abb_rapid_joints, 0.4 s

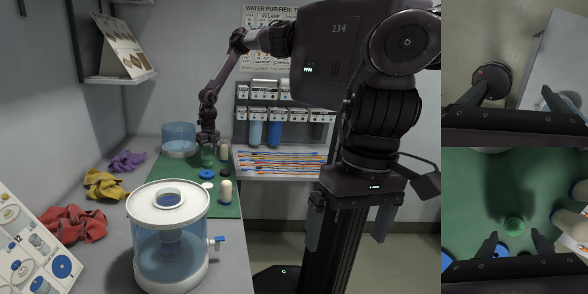R joints 72 100 -128 99 -34 -4 -11, 192 -533 833, 0 1 -100, -99 -11 0, 65. L joints 124 66 -135 123 -72 4 -148, 383 298 1048, 0 0 -100, 94 -33 0, 110. Torso joints 856. Base. Camera 726 469 1322, -48 -80 -36, -86 50 3
T_ROB_R: MoveAbsJ [71.7,99.7,-128.4,98.5,-33.6,-3.8,-10.8], vmax, fine, tool0;
T_ROB_R: g_MoveTo 65.5;
T_ROB_L: MoveAbsJ [124.0,66.1,-135.0,122.7,-71.7,4.2,-147.5], vmax, fine, tool0;
T_ROB_L: g_MoveTo 110.0;
Set_torso [855.7];
Set_base [0.0,0.0,0.0];

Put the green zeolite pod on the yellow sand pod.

T_ROB_R: MoveAbsJ [71.3,98.4,-129.2,97.7,-32.3,-3.5,-10.2], vmax, fine, tool0;
Set_base [0.1,0.0,0.0];
